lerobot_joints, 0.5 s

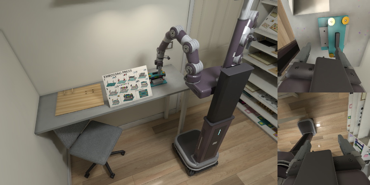R joints 59 -6 33 98 0 55 -59, 229 -470 328, 0 -1 -100, 0 -100 1, 94. L joints 16 22 31 95 -6 28 64, 434 305 171, 4 6 -100, 96 -27 2, 83. Torso joints 909. Base. Camera -842 918 1094, 73 -22 -65, -34 -94 -5
{"right_j1.pos": 58.9, "right_j2.pos": -6.4, "right_j3.pos": 32.6, "right_j4.pos": 98.3, "right_j5.pos": -0.2, "right_j6.pos": 55.3, "right_j7.pos": -58.9, "right_grip.pos": 100, "left_j1.pos": 15.6, "left_j2.pos": 22.2, "left_j3.pos": 30.8, "left_j4.pos": 95.4, "left_j5.pos": -6.2, "left_j6.pos": 28.5, "left_j7.pos": 63.8, "left_grip.pos": 89, "t1.pos": 908.6, "forward.pos": 0.0, "left.pos": 0.0, "turn_left.pos": 0.0}

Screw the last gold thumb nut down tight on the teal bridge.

{"right_j1.pos": 58.9, "right_j2.pos": -6.5, "right_j3.pos": 32.6, "right_j4.pos": 98.3, "right_j5.pos": -0.2, "right_j6.pos": 55.3, "right_j7.pos": -58.9, "right_grip.pos": 100, "left_j1.pos": 14.3, "left_j2.pos": 16.5, "left_j3.pos": 33.9, "left_j4.pos": 102.8, "left_j5.pos": -12.5, "left_j6.pos": 21.1, "left_j7.pos": 51.3, "left_grip.pos": 100, "t1.pos": 908.6, "forward.pos": 0.0, "left.pos": -0.1, "turn_left.pos": 0.0}
